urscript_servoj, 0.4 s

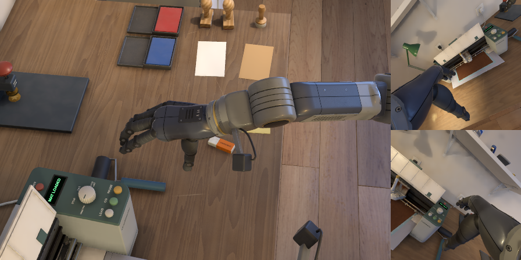R joints 29 64 -54 74 25 -57 29, 727 -180 1030, 42 2 -91, 91 4 42, 96, tips 15 -12 123, 21 105 124, 4 106 125, -13 106 121, -28 104 103. L joints -6 62 -1 90 -3 -116 4, 572 154 1093, 0 0 -100, -100 0 0, 96, tips 15 12 123, 21 -106 124, 4 -106 125, -13 -107 122, -28 -104 102. Torso joints 564. Camera 550 407 1882, 11 -60 -79, -99 -14 -3
servoj([0.4980, 1.1234, -0.9426, 1.2945, 0.4294, -0.9931, 0.5106]) # right
rq_move(0) # right
set_thumb([0.015, -0.012, 0.123]) # right
set_index([0.021, 0.105, 0.124]) # right
set_middle([0.004, 0.106, 0.125]) # right
set_ring([-0.013, 0.106, 0.121]) # right
set_little([-0.028, 0.104, 0.103]) # right
servoj([-0.0987, 1.0869, -0.0134, 1.5761, -0.0601, -2.0185, 0.0641]) # left
rq_move(0) # left
set_thumb([0.015, 0.012, 0.123]) # left
set_index([0.021, -0.106, 0.124]) # left
set_middle([0.004, -0.106, 0.125]) # left
set_ring([-0.013, -0.107, 0.122]) # left
set_little([-0.028, -0.104, 0.102]) # left
set_torso([0.564])

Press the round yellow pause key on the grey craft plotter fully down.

halt
